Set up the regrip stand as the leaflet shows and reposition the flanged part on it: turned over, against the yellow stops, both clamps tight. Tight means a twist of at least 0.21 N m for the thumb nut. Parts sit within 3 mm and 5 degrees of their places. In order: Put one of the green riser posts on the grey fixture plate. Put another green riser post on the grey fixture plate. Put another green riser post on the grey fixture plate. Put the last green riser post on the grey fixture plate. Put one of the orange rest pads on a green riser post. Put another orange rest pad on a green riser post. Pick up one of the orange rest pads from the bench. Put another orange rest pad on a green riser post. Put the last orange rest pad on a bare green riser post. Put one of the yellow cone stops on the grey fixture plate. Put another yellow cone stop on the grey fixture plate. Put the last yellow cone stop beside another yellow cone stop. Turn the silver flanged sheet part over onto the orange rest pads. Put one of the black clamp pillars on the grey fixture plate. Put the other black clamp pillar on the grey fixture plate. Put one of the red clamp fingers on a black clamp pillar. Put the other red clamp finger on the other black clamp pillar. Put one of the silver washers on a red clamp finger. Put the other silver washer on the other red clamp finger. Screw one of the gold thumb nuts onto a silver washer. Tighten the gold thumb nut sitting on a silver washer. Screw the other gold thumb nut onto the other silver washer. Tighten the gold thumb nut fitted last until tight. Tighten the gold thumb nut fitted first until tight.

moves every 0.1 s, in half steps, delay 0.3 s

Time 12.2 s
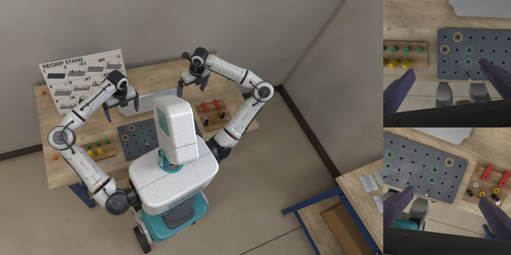C560 R538763444500600500586500552128e606705414 L457776414500600500585500552128e414726355

hold
L489496507504500501500
L472492520511500506500
L451486534520502509500
L432480545526502511500
L424478550530502512500
L423478554532500513500
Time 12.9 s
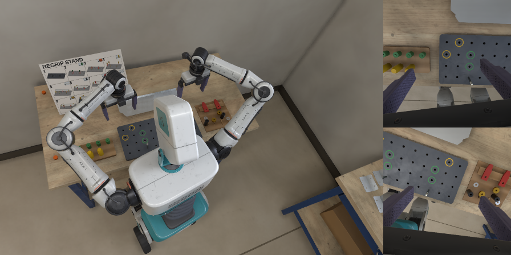C560 R538763444500600500586500552128e606705414 L453775417497600505585499552128e413725355

L423476554532500513500e477500467
L425476555532502513500
L430476552531502515500
L438480547527502513500
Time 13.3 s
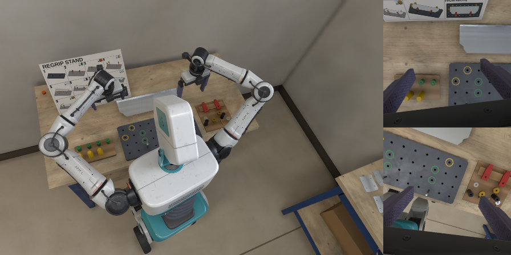C560 R538763444500600500586500552128e606705414 L436770429489596527586495551128e408726349

L451484538522502510500
L465488528517500506500
L480492516509500503500
L492496506
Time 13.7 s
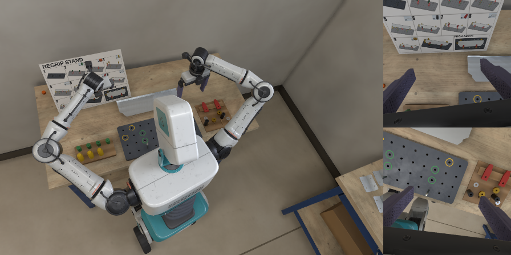C560 R538763444500600500586500552128e606705414 L422765440482587546587493548128e404727343

hold
hold
hold
B500500496
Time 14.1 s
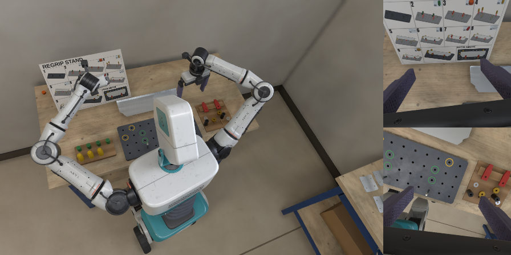C560 R538763444500600500586500552128e606705414 L418764442480583552588492547128e402729342

B500500484
B500500469
R504500501 L504500501 B500500455
L506500502 B500500444
R503500499 B500500435
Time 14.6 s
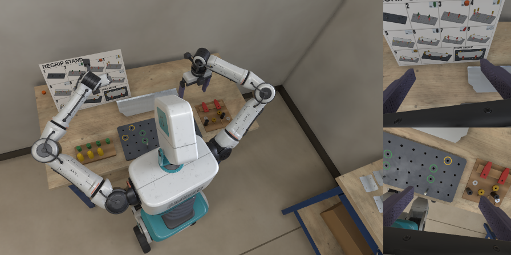C560 R540763444500600500587500550128e608705413 L420764444481583552589491546128e403729344

B500500430
B500500430
B500500433
B500500439
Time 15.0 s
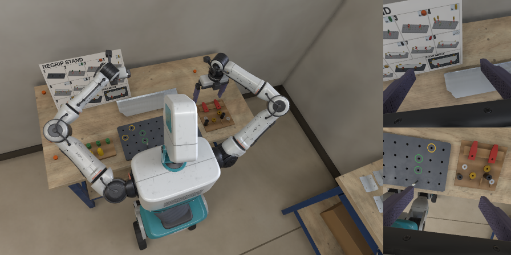C560 R562763439500600500594500533128e621705398 L445764462491583554596492528128e407729364

B500500449
B500500462
R497500501 B500500476
L496500501
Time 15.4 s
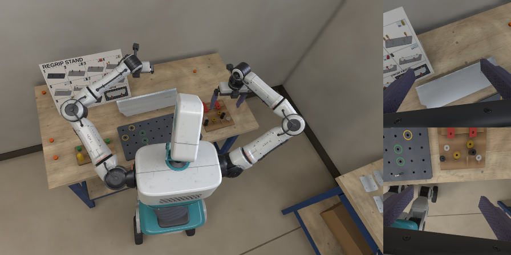C560 R584763429499600500599501514128e633705376 L473764475502584555599492509128e417729387

R497500501
hold
hold
L501500498
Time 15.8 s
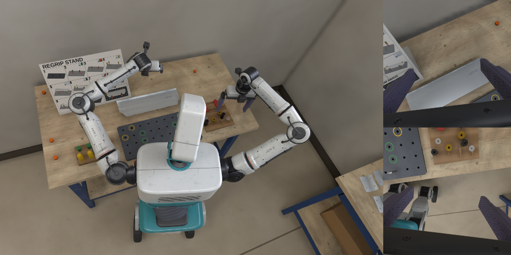C560 R590763425499600500600501508128e637705368 L481764478505583555600492503128e422729395

hold
hold
L499502497500500500495
L491510484496498501500
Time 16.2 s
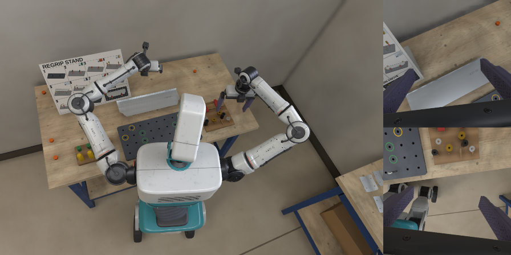C560 R589763426500600500600500508128e636705368 L481764478505583555600492503128e422729395

L479520468492496499485
L469530449488494498500
L460536438485492499491
L456540430484492499500
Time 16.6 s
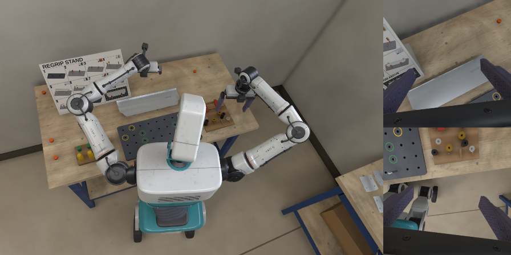C560 R589763426500600500600500508128e636705368 L479766475505585553600492504122e421729394

L457542426484492499490
L457544426484492499500e460512463
L457544428481492500491
L457542428481492500500
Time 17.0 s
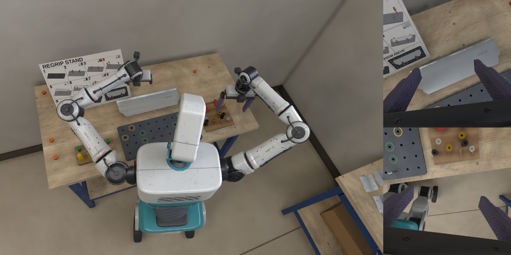C560 R589763426500600500600500508128e637705368 L471774462503589545599491511095e412733389

L457542428482492498490
L456542430484492499500
L456542430483492501491
L456540430481492500500
